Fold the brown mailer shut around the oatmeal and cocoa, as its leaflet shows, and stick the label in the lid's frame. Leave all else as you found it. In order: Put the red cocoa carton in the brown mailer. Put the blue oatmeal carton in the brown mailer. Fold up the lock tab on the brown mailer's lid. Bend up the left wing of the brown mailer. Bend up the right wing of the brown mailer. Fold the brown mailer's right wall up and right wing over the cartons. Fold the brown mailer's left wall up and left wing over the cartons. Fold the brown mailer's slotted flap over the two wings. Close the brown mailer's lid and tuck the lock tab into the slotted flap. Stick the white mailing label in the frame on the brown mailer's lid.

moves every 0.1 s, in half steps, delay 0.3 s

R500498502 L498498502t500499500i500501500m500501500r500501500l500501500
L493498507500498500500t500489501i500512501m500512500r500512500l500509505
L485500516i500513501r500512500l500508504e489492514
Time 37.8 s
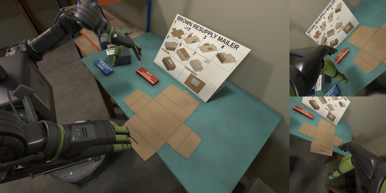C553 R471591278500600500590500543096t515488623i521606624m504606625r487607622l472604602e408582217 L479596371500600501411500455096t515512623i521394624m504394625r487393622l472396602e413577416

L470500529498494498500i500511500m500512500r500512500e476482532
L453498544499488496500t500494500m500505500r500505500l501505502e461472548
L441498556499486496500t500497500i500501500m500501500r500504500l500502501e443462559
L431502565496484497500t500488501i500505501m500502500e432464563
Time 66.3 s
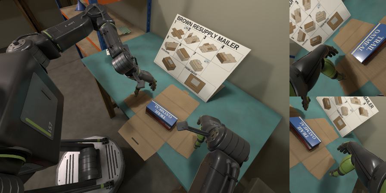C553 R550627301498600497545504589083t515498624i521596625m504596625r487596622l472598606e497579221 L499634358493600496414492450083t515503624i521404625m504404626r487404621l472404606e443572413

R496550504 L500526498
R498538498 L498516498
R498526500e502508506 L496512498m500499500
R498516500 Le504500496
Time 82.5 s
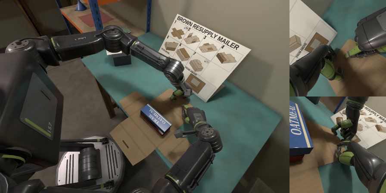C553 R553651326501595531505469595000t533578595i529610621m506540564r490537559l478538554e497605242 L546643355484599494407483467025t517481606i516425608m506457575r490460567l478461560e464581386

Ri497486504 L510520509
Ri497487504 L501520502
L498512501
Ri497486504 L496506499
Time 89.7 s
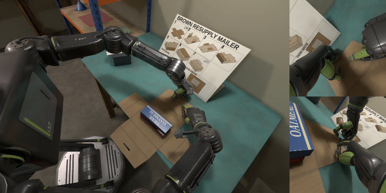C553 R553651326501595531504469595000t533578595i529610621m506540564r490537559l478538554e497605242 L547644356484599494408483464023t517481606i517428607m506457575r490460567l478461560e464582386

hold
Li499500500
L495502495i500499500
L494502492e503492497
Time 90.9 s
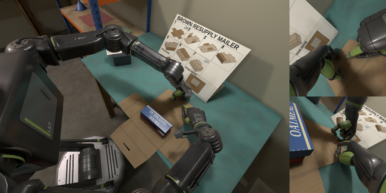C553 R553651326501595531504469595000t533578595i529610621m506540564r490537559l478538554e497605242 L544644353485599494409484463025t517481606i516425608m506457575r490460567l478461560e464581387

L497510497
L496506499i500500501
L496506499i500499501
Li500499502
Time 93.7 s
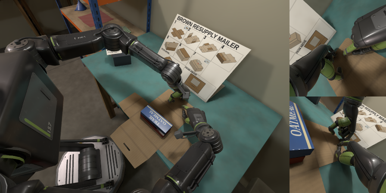C553 R553651326501595531504469595000t533578595i529611622m506540564r490537559l478538554e497605242 L541642351484599494408483464027t517481606i516421610m506457575r490460567l478461560e463579389

R486460499 L411494525498512501500e450484568
R469450499496498499500i501501500 L403496525498512501500
R447452497496500501500i502506498 L401500527500512502500
R425458496496504501500i503507498e498470440 L403498527500514500500
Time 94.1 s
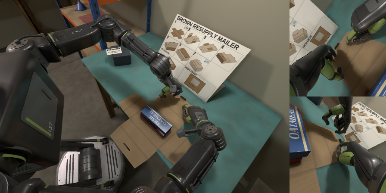C553 R552647326500596528501472596000t533578595i526602623m506540564r490537559l478538554e498602241 L526638355484599495406483470025t517481606i516425608m506457575r490460567l478461560e454575402

R411464494494506501500 L405500528500514500500
R404466497493504502500i501503499 L405502526500512502500
R402468498495504503500 L409502525500512502500
R402468496495504503500i500501500 L420502524500512502500e436498536
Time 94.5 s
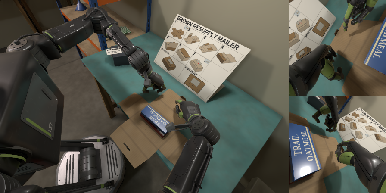C553 R538637325501597524503476597000t533578595i529609622m506540564r490537559l478538554e498595228 L505638362484599496403484480025t517481606i516425608m506457575r490460567l478461560e439575416

R404472497493504502500 L440500516500508502500
R404478497491506502500 L463498509501504502500
R406496497487510503500e501470494 L483500504
R408512498485514502500e505476512 L494500501500502500500
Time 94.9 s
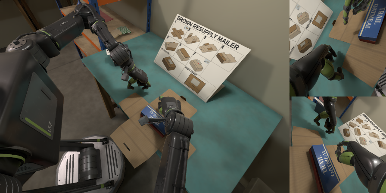C553 R516631325501598520507480598000t533578595i529610621m506540564r490537559l478538554e496588220 L488639366484599497402483487025t517481606i516425608m506457575r490460567l478461560e425575425

R414526499481516503500e510486525
R422532499481516503500
R443526498485512502500
R463514499491508502500 L500496498
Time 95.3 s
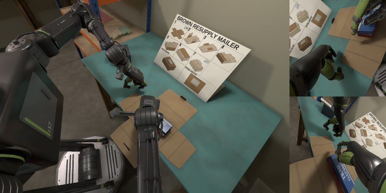C553 R497633325501600508516492598000t533578595i529610621m506540564r490537559l478538554e497583222 L485639367483599498402483489025t517481606i516425608m506457575r490460567l478461560e423575426

R482506500496504501500
R494502499
hold
hold
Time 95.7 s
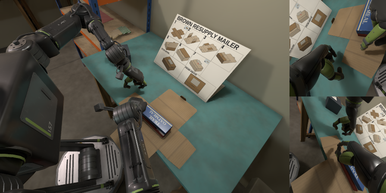C553 R488637325500600500523500597000t533578595i529610621m506540564r490537559l478538554e499584227 L486639367483599498402483488025t517481606i516425608m506457575r490460567l478461560e423575426

hold
hold
hold
R499500498 L497498497
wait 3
R500506500 L499502498
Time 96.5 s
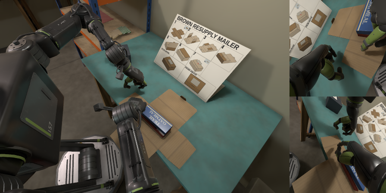C553 R488637325500600500523500597000t533578595i529610621m506540564r490537559l478538554e499584227 L485639367483599498402483489025t517481606i516425608m506457575r490460567l478461560e423575426

R500514502 L499510498
R499524504 L497518497
R501532506 L497524497
R501530504 L497524497500502500500
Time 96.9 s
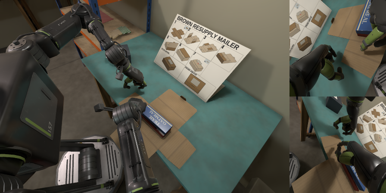C553 R488639325500600500523500597000t533578595i529610621m506540564r490537559l478538554e499585227 L485640367483599498402483488025t517481606i516425608m506457575r490460567l478461560e423576426

R500526502500502500500 L497520497
R499530498 L499518498
R497534495 L500516498
R498538493 L500512500
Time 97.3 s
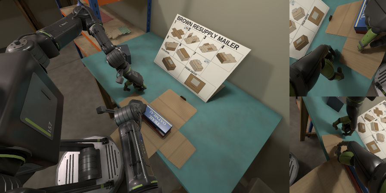C553 R488644327502600502523498597000t533578595i529610621m506540564r490537557l478538554e499589228 L485646366483599498402483489025t517481606i516425608m506457575r490460567l478461560e424579425

R498540493 L500508500
Rr500502502
hold
Rr500502503
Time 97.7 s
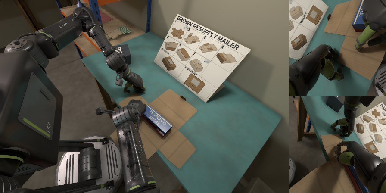C553 R489644327505600503523496597000t533578595i529610621m506540564r490536556l478538554e499590228 L485648366484599498402484489024t517481606i517426607m506457575r490460567l478461560e424580425

L500506500
R496536491r499502504 Li500499502
R496530491
R496518491r499502504
R496502493r499503505
R492488492 Li499498502
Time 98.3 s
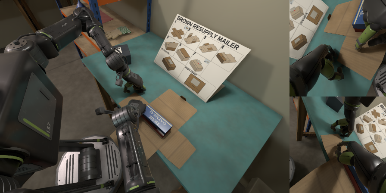C553 R489644327505600503523496597000t533578595i529610621m506540564r490537557l478538554e499590228 L485648366484599498402484489024t517481606i517427607m506457575r490460567l478461560e424580425

R482484483e499484487
R473488477e498484483 Li499496503
R473502477r501499499e496500484 Le505494497
R481516485 Li499495503
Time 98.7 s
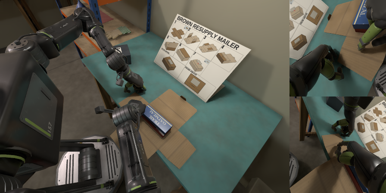C553 R486642325501600500524499597000t533578595i529610621m506540564r489540562l478538554e499587227 L485648366484599498402484489023t517481606i517428607m506457575r490460567l478461560e424580425

R492522492 Li499495503
R497524497r500499499
R498518500r500499498 Li499494502
R499514498r500499498
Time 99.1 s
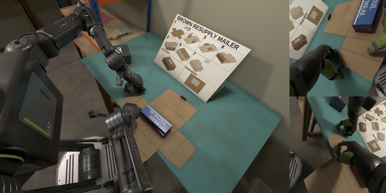C553 R482645322500600500524500597000t533578595i529610621m506540564r490539561l478538554e498589225 L485648366484599498402484489023t517481606i517428607m506457575r490460567l478461560e424579425

Li499494502
R500512500
Ri500498501
Ri500498501
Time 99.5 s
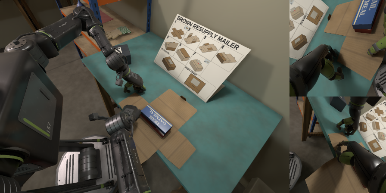C553 R482646321501600502524498597000t533578595i529611621m506540564r490538559l478538554e497591224 L485647366484599498402484489024t517481606i516427607m506457575r490460567l478461560e424579425

Li499494502
R500514500i500497501 L497506497
R500516500 L493504494
R500520500 L490502491
R500522498 L488502491
R500522498 L486502490
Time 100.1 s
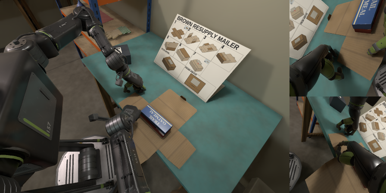C553 R482646322501600503524497597000t533578595i528611621m506540564r490538559l478538554e497591223 L485647366484599498402484489025t517481606i516425608m506457575r490460567l478461560e424579425

R500520500489500501500i500497501 L488504491i500500501
L491504494i500502501
Ri500496502 L491502494i500504501
Ri500496502 L491500494i501505500
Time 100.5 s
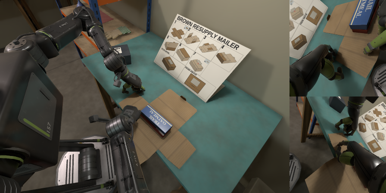C553 R482647322501600505523495597000t533578595i529611621m506540564r490538559l478538554e497592223 L483647364484599498402484489027t517481606i516420609m506457575r490460567l478461560e425579425

L494496492i501507500
L496490493i501509499
L498486491i502510498
L499482487i502511497
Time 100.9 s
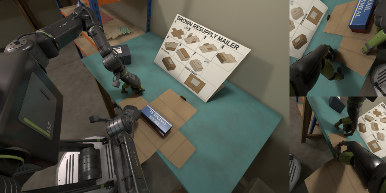C553 R482647322500600505523495597000t533578595i529610621m506540564r490538559l478538554e497592222 L482646364484599498402484488028t517481606i515419610m506457575r490460567l478461560e425579425

Ri499498501 L501480486i502512496
L502478482i502513495
L503480478i503513495
L503484480i503513494
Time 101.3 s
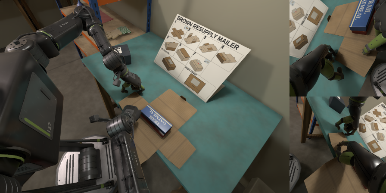C553 R483647322500600506523494597000t533578595i529609622m506540564r490538559l478538554e496592222 L483644364483599499402483487027t517481606i515420610m506457575r490460567l478461560e426577425

Ri499499501 L498488481i503513494
Li503513495
L493496486i503513495
Ri499499501 Li503514495
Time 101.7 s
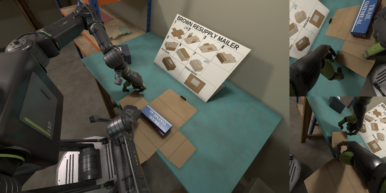C553 R482647322500600506523494597000t533578595i529609622m506540564r490538559l478538554e496592222 L485640362483599498402483487026t517481606i516422608m506457575r490460567l478461560e428576424

hold
Ri499500500
Ri498501500 Li503514495
L493498488
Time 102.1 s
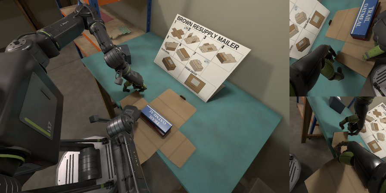C553 R482647322500600506523494597000t533578595i530609622m506540564r490538559l478538554e496592222 L485640362483599498402483487025t517481606i516424608m506457575r490460567l478461560e428576423

Ri498501500 L497500495
Ri498499500 L503502503
L500512510
Ri497499500 L492524517
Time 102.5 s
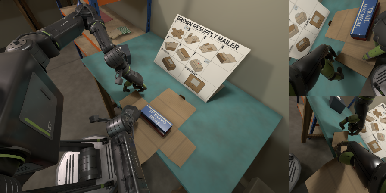C553 R482647322500600506523495597000t533578595i530610622m506540564r490538559l478538554e496592222 L485640362483599498402483487024t517481606i516426608m506457575r490460567l478461560e428576424

L488528514i501503498
L489526510i498492503
Ri498497501 L489516501i498489504
Ri498496501 L489506495i497489504
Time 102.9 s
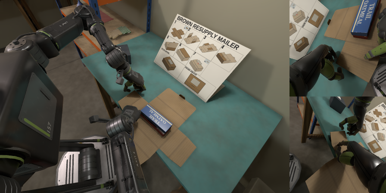C553 R482647322500600505523495597000t533578595i529612621m506540564r490538559l478538554e496592223 L485644364483598498402483489019t517481606i519438603m506457575r490460567l478461560e425578425

L488500491i498492503e502494499
L486500488i499494502
Ri498496502 L492496492i499496502
L497492495i499498501
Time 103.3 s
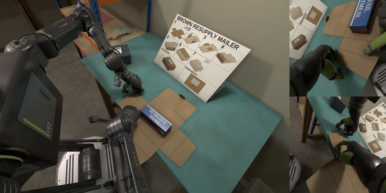C553 R482647322500600505522495597000t533578595i529612620m506540564r490538559l478538554e497592223 L482647364483599498402483489024t517481606i517427607m506457575r490460567l478461560e425579425

L503482495i500500501
L508476492i500501500
Ri498495502 L511474488i500503499
Ri498495503 L514476485
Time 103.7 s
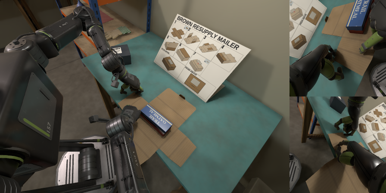C553 R482647322500600505522495597000t533578595i529612620m506540564r490538559l478538554e497592223 L481645362483599498402483489026t517481606i516422609m506457575r490460567l478461560e425578425

L516480483i501503499
Ri498494503 L517484482
L514490485i500501500
Ri498495502 L510494492
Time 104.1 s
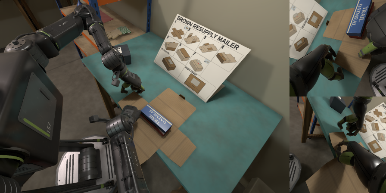C553 R482647322500600505522495597000t533578595i529611621m506540564r490538559l478538554e497592223 L483640359483599498402483489025t517481606i516425608m506457575r490460567l478461560e430575423

L505498497
Ri498495502
hold
Ri498494502
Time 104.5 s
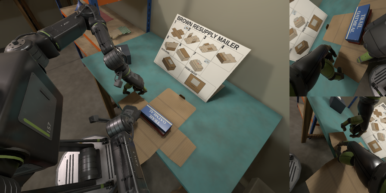C553 R482647322500600505522495597000t533578595i529611621m506540564r490538559l478538554e497592223 L486638356483599498402483489024t517481606i516426608m506457575r490460567l478461560e433575421

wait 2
Ri498493502
hold
L503500505
hold
Ri497492503
hold
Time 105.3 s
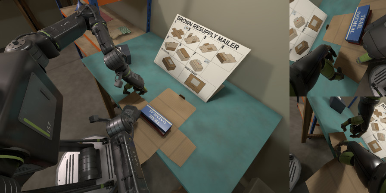C553 R482647322500600505523495597000t533578595i529611621m506540564r490538559l478538554e497592223 L486638356483599498402483489024t517481606i516426608m506457575r490460567l478461560e433575421

hold
L504498517500506492500
L508500535502510484500
Ri497491504 L505508545502514476500
L499518545499518471500
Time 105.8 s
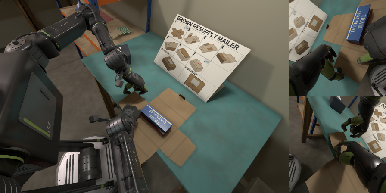C553 R482647322500600505522495597000t533578595i529611621m506540564r490538559l478538554e497592223 L487638358485599499401485491024t517481606i516426608m506457575r490460567l478461560e431575422

L494530532500514475500e440522524
Ri498492503 L495536513500508484500
Ri498493502 L498534500
L503528497
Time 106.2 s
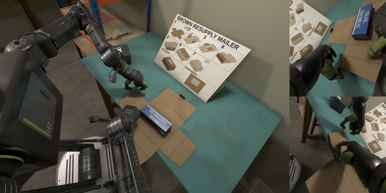C553 R482647322500600505523495597000t533578595i528610622m506540564r490538559l478538554e497592223 L488642367504600500400504502024t517481606i516426608m506457575r490460567l478461560e417580428

Ri498493502 L508516494
Ri498492503 L508506492
L510500492
L511498490
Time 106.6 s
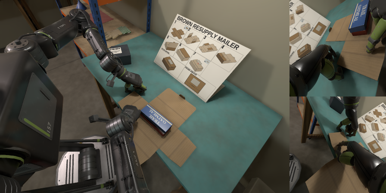C553 R482647322500600505523495597000t533578595i529610621m506540564r490538559l478538554e497592223 L488648366507600500400507503024t517481606i516426608m506457575r490460567l478461560e417583428

L511492490
Ri498492502 L508486492t500499500
L508480492
L511476490
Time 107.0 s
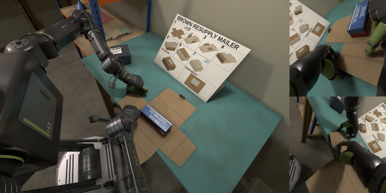C553 R482647322500600505523495597000t533578595i529610622m506540564r490538559l478538554e497592223 L490648364507600500400507503025t517481606i516426608m506457575r490460567l478461560e421583427

L514474485
L519476482
L522480479
Ri498491503 L522484477
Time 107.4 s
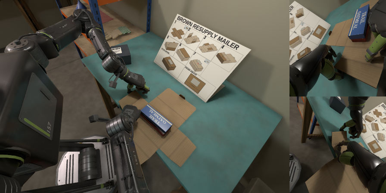C553 R482647322500600505523495597000t533578595i529610621m506540564r490538559l478538554e497592223 L492643361507600500400507503024t516481607i516426608m506457575r490460567l478461560e423581426

L524488477e533490481
L522494479e531490483
L514498485
L508498494
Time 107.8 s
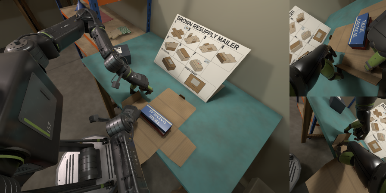C553 R482647322500600505523495597000t533578595i529610621m506540564r490538559l478538554e497592223 L497639357507600500400507503024t516481607i516426608m506457575r490460567l478461560e430579423

Lt502499499
Ri497491504
hold
hold
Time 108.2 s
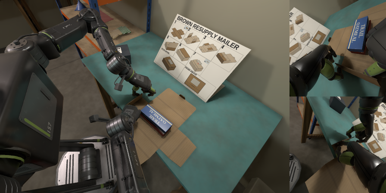C553 R482647322500600505523495597000t533578595i529610621m506540564r490538559l478538554e497592223 L499639355507600500400507503024t516481607i516426608m506457575r490460567l478461560e433579421

Ri498492503
Ri498493503
Ri498493502
L498496501
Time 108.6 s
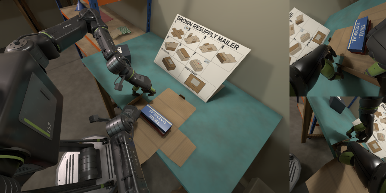C553 R482647322500600505523495597000t533578595i529610622m506540564r490538559l478538554e497592223 L499639355507600500400507503024t516480606i516426608m506457575r490460567l478461560e433579421

L497488505
R501516496i498491503 L496474509t502499500
R501512496 L496462509
R501502496487500501500 L506454499500498502500
R501490496490498500500 L520450484499494504500
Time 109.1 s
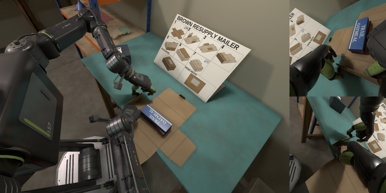C553 R482647322500600505523495597000t533578595i529611621m506540564r490538559l478538554e497592223 L498636356507600500400507503024t517480606i516426608m506457575r490460567l478461560e431577422

R501472496492496500500 L538456462500490508500t499501500
R499456494i498493501 L546464447500488510500t498501500e571468447
R506450485498500500500i501503499 L529478460
R516456469i502508497 L513488481500496502500
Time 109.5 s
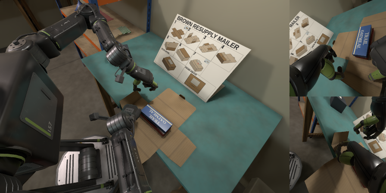C553 R482644322500600501521499598000t533578595i527603624m506540564r490538559l478538554e497589224 L503626353504600499400504499023t518480606i516426608m506457575r490460567l478461560e437572418

R531474448500502498500 L527486467499492504500
R546492431502504499500e463488415 L552478441500488508500
R556504417504504501500e452494410 L560478424499486512500
R559508412504504501500i500501500e445498412 L553484420499484512500
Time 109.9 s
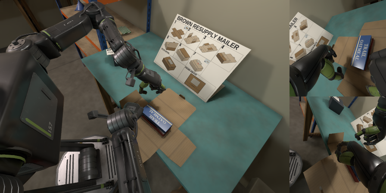C553 R486635315500600501521499598000t533578595i528608622m506540564r490538559l478538554e495583216 L509623345499600498400499493024t516480606i516426608m506457575r490460567l478461560e446568410

R556510413502504499500e443498420 L533500417499484512500
R556508415502504499500 L517514414497484512500
R561506420502504499500 L505526413497484512500e543510410
R568506426502506499500 L499530411497484512500e537512408
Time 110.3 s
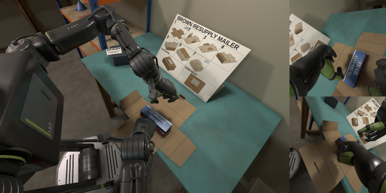C553 R499637296501600503524496597000t533578595i529610621m506540564r490538559l478538554e483582196 L520620327490599497402489482024t516480606i516426608m506457575r490460567l478461560e461566390

R577506437504506499500 L496532415498484510500e530522413
R586506445507508498500 L497530421498486510500e524544417
R589504450505508497500 L498522442498490508500
R588502452505508497500 L497514464499494504500
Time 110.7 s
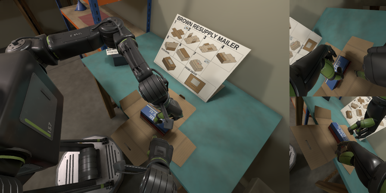C553 R515639279502600507528493596000t533578595i529610621m506540564r490538559l478538554e474582187 L521627307481598493407480470024t516480606i516426608m506457575r490460567l478461560e469569371

R586502453505508497500 L495504486
R578502458505508497500 L497500497500498500500
R557502469
R536500480502504499500
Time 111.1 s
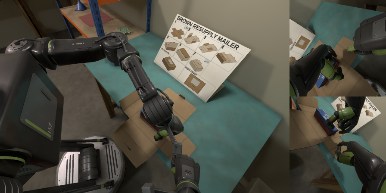C553 R535640267504599511534488593000t533578595i529610621m506540564r490538559l478538554e474584187 L520631298477597492409476465024t516480606i516426608m506457575r490460567l478461560e471575361

R516498492
hold
R498496501
hold
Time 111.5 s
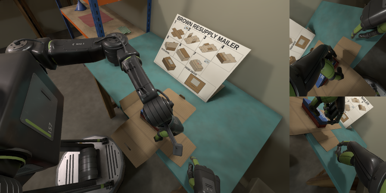C553 R544641262504599513537486592000t533578595i529610621m506540564r490538559l478538554e476586189 L521631298477597492410476465024t516480606i516426608m506457575r490460567l478461560e471575361

hold
hold
R497498503 L496496501
hold
R497496503
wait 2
